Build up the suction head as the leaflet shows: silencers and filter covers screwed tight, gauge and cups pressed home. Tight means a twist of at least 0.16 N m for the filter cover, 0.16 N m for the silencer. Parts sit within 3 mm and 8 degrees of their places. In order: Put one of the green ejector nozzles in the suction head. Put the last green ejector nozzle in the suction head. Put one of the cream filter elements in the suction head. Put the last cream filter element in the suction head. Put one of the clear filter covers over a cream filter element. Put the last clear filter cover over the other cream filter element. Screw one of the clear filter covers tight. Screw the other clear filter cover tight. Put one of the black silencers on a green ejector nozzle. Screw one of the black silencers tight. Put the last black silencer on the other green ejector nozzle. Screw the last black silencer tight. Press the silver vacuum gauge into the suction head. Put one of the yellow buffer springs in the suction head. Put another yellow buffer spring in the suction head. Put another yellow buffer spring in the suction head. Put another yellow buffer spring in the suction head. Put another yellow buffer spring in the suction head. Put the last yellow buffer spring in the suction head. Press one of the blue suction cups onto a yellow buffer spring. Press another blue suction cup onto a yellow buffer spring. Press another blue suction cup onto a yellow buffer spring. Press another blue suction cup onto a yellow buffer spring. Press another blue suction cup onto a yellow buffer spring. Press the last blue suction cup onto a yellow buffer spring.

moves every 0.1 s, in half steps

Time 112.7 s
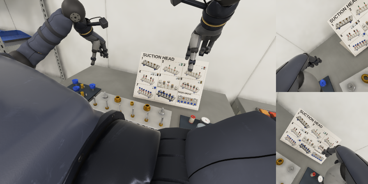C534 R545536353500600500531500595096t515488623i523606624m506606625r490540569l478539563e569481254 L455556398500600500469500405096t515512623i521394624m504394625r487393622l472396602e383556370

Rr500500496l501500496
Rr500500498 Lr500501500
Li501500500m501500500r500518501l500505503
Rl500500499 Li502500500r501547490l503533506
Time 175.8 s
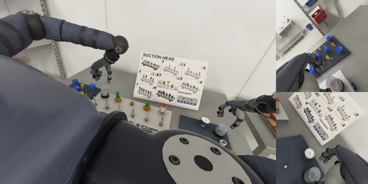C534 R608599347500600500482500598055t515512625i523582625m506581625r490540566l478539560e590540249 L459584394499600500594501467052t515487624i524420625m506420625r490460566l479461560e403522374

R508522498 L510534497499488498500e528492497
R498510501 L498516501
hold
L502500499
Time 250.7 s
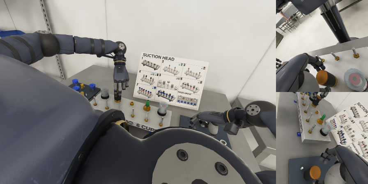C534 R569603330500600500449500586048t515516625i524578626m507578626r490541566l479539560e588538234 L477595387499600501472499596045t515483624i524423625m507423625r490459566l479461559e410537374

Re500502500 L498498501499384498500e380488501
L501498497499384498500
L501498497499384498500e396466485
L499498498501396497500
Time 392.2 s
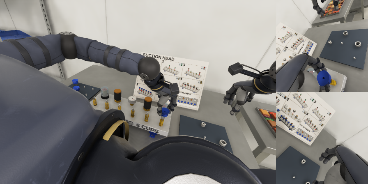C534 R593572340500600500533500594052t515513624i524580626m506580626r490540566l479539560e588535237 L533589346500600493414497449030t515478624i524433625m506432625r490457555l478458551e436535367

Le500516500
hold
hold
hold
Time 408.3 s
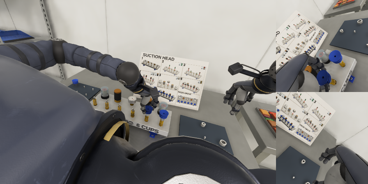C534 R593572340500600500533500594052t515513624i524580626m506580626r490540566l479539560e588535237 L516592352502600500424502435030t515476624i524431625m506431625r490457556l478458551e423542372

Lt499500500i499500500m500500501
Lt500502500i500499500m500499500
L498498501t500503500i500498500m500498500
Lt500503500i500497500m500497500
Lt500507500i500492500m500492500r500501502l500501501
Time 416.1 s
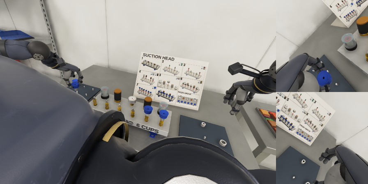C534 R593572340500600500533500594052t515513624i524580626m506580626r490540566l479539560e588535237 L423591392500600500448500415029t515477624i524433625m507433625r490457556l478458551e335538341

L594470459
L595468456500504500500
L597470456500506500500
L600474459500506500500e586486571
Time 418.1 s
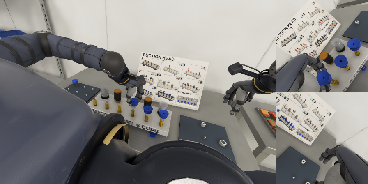C534 R593572340500600500533500594052t515513624i524580626m506580626r490540566l479539560e588536237 L499587358500600500437500422029t516477624i524433625m507433625r490457556l478458551e410537374

hold
hold
hold
L498500501
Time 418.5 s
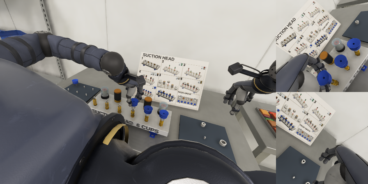C534 R593572340500600500533500594052t515513624i524580626m506580626r490540566l479539560e588536237 L499587358500600500437500422029t516477624i524433625m507433625r490457556l478458551e410537374

L496502501499500498500
L496504501
L498504501
L498506501
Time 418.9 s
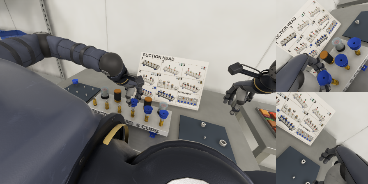C534 R593572340500600500533500594052t515513624i524580626m506580626r490540566l479539560e588536237 L499588358501600499437500422029t516477624i524433625m507433625r490457556l478458551e409538375

L500508500t501479494m499510497
L500510500
L500510500
L498506501
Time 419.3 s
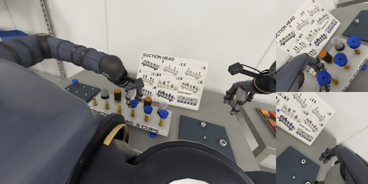C534 R593572340500600500533500594052t515513624i524580626m506580626r490540566l479539560e588536237 L499590358501600499437500422029t516477624i524433625m506433626r490457556l478458551e409539375

hold
hold
hold
L500504500
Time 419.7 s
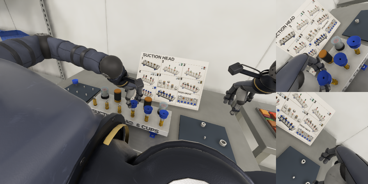C534 R593572340500600500533500594052t515513624i524580626m506580626r490540566l479539560e588536237 L499590358501600499437500422029t516477624i524433625m506433626r490457556l478458551e409539375

L500510500
L499512498
L499514498
L500512500t500479494
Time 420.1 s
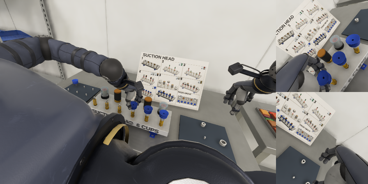C534 R593572340500600500533500594052t515513624i524580626m506580626r490540566l479539560e588536237 L499592358501600500437500423029t516477624i524433625m506433626r490457556l478458551e409541374

L500512500
L498512501
hold
L498506501
L498500501
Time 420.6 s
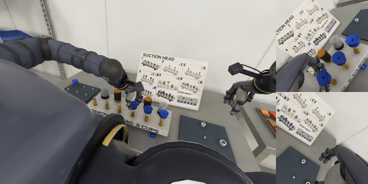C534 R593572340500600500533500594052t515513624i524580626m506580626r490540566l479539560e588536237 L499592358501600500437500422029t516477624i524433625m506433626r490457556l478458551e409541374

L499498503
L499496503
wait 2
L497498503t500484497i499509498m500508498
Lt500495499i499503499m500503499
R498500501 Lt500501500i500499500m500499500
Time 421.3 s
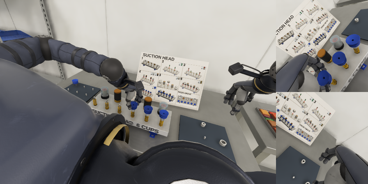C534 R593572340500600500533500594052t515513624i524580626m506580626r490540566l479539560e588536237 L499592358501600499437500423031t516478624i524432626m506433626r490457556l478458551e409541374

Lt500502500i500498500m500498500
Lt499503500i500497500m500497500
Lt499503500i500496500m500496500
Lt499508500i499491500m500489500r500502504l501502502
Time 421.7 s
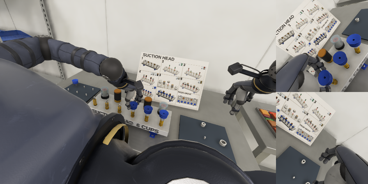C534 R593572340500600500533500594052t515513624i524580626m506580626r490540566l479539560e589536237 L499592359501600499437500422038t516482624i524428626m506429626r490457556l478458551e409541375

L501500497t500505500m500491499r500501503l501503503
Lt500502500r500502507l500501504
Lr500500504l500501503
Lr500500504
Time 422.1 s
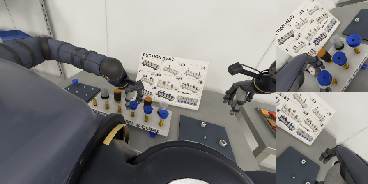C534 R593572340500600500533500594052t515513624i524580626m506580626r490540566l479539560e588536237 L499592358501600499437500422049t515485624i523421626m506421625r490459562l478461556e409541374

Lr500500502l500500502
Lr500500502l500500502
L500484500r500500502
L496468501l501500502
L478466505r500501501
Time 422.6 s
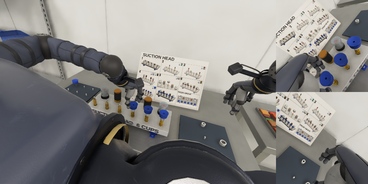C534 R593572340500600500533500594052t515513624i524580626m506580626r490540566l479539560e589536237 L499589359501600499437500422049t515485624i523421626m506421625r490459565l478461558e409539375

L456472508l500500502e454478502
L426482520500498500500l500500501e422484500
L404494527500496500500e398496495
Re500504500 L391502527498494501500e382502486
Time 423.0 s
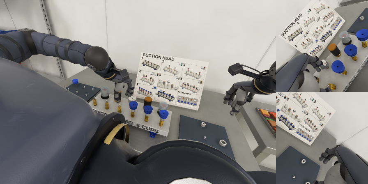C534 R593572340500600500533500594052t515513624i524580626m506580626r490540566l479539560e588535237 L484585362501600500438500422049t515485624i523421626m506421625r490460566l479461560e393536374

L389504528e378502474
L389508528501496502500e376508462
L392506529501496502500e377504452
L392510529500496500500e381504438
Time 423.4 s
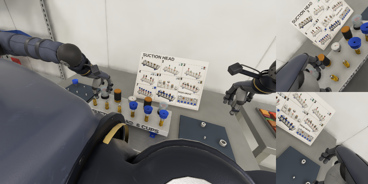C534 R593572340500600500533500594052t515513624i524580626m506580626r490540566l479539560e588536237 L460586368501600500441500420049t515485624i523421626m506421625r490460566l479461560e366537367

L392510531500494500500
L392512529
L391512527501496502500
L393514526501496502500
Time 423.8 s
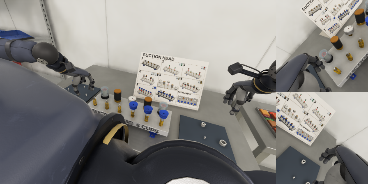C534 R592572340500600500533500594052t515513624i524580626m506580626r490540566l479539560e588536237 L437588375501600500443500418049t515485624i523421626m506421625r490460566l479461560e341539349

L397518525500496500500
L397520525500494500500
L395520526500494500500
L395520528500496500500
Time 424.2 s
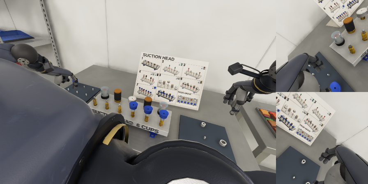C534 R593572340500600500533500594052t515513624i524580626m506580626r490540566l479539560e588536237 L414592381501600500446500416049t515485624i523421626m506421625r490460566l479461560e326539327

L397522527501496502500
L397526527501494502500
L397530527e482496439
L401534526500496500500e486498450
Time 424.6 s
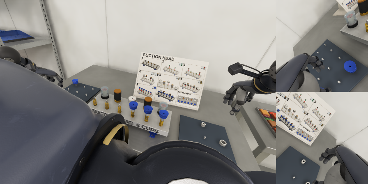C534 R593572340500600500533500594052t515513624i524580626m506580626r490540566l479539560e588536237 L391598387500600500449500414049t515485624i523421626m506421625r490460566l479461560e321537311

L413536524500496500500e491498465
L446534515e496500487
L477532507
L496520501
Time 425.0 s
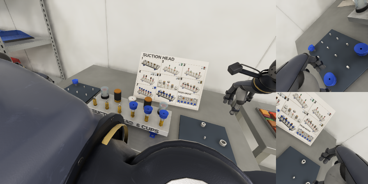C534 R592572340500600500533500594052t515513624i524580626m506580626r490540566l479539560e589536237 L379605390500600500451500413049t515485624i523421626m506421625r490460566l479461560e320537307

R502500499 L500506500
hold
hold
L503514501
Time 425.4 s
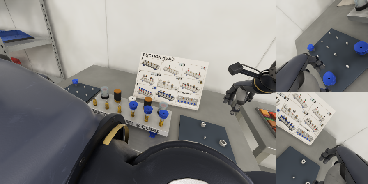C534 R593572340500600500533500594052t515513624i524580626m506580626r490540566l479539560e588536237 L379606390500600500451500413049t515485624i523421626m506421625r490460566l479461560e320537307

L505530503
L504538501
L502534499
L500520500
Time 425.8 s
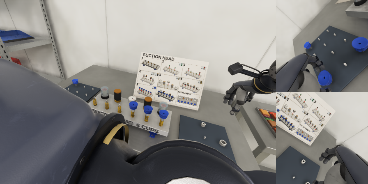C534 R593572340500600500533500594052t515513624i524580626m506580626r490540566l479539560e588536237 L379614390500600500451500413049t515485624i523421626m506421625r490460566l479461560e321538310

L500506500
hold
Lt500496500i500504500m500504500
Lt500495500i500505500m500505500
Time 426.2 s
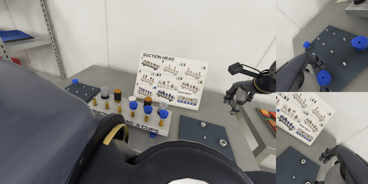C534 R593572340500600500533500594052t515513624i524580626m506580626r490540566l479539560e588536237 L379614390500600500451500413045t515483624i523423626m506423625r490460566l479461560e321538311

Lt500495500i500506500
Lt500496500i500506500m500505500
Lt500496500i500506500m500504500
Lt500496500i500506500m500504500
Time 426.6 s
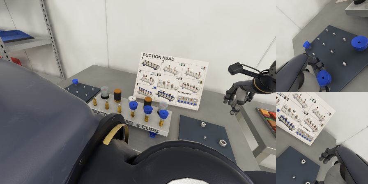C534 R593572340500600500533500594052t515513624i524580626m506580626r490540566l479539560e588536237 L379614390500600500451500413034t515479625i524430626m506429625r490460566l479461560e321538311

Lt500496500i500506500m500504500
Lt500501500i500501500m500504501
L500498500i500500499m500505500
L500488500t500495499i500505499m500501499
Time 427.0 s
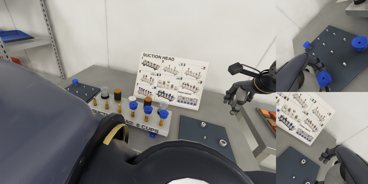C534 R593572340500600500533500594052t515513624i524580626m506580626r490540566l479539560e588536237 L379614390500600500451500413033t515480625i524431626m506433626r490460566l479461560e321538311

L499476498t501486497i499509498m500503498r500500498l500500498
R500500500 L499460498t501482496i499510498m500504498r500500497l501500497
L499450498m500505498r500500497
L501456502m500506498r500500497l501499497
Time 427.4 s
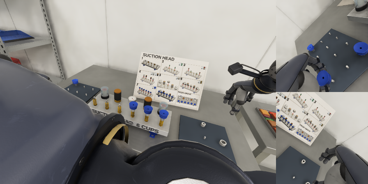C534 R593572340500600500533500594052t515513624i524580626m506580626r490540566l479539560e588536237 L379605390500600500451500413030t515477624i524433626m506432625r490460563l479461557e320537308

L501470504r500500497
R500500500 L503484501i498510498r500500497l500500498
Lr500500497l500500498
hold
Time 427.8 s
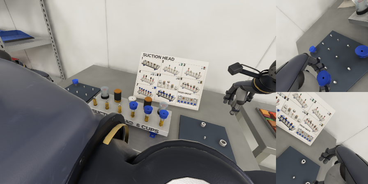C534 R593572340500600500533500594052t515513624i524580626m506580626r490540566l479539560e588536237 L380602390500600500451500413030t515477624i524433626m506432625r490460559l479460554e320537307

Lr500499497l500499498
L502498499
L511488501
L527476498t502484497i499510497r499499499l500499499
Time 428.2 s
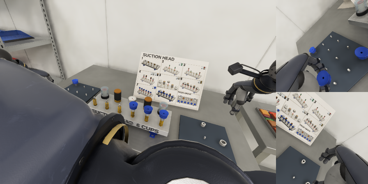C534 R593572340500600500533500594052t515513624i524580626m506580626r490540566l479539560e588536237 L381601390500600500451500413030t515477624i524433626m506432625r491459557l479459552e320537308

L555466487
L581462476
L596464471r500498499
L602470471t503481496i498511497m500507498
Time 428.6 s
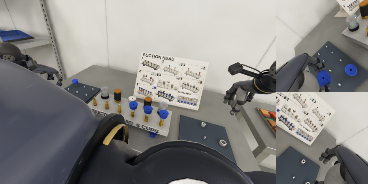C534 R593572340500600500533500594052t515513624i524580626m506580626r490540566l479539560e588536237 L396594386500600500451500413029t515477624i524433626m506432625r490458556l478458551e322537314

L601474476t503479495i498512497
L600476478t503479494m500508497
L598478477i498513496e543500593
L601480476e558496601
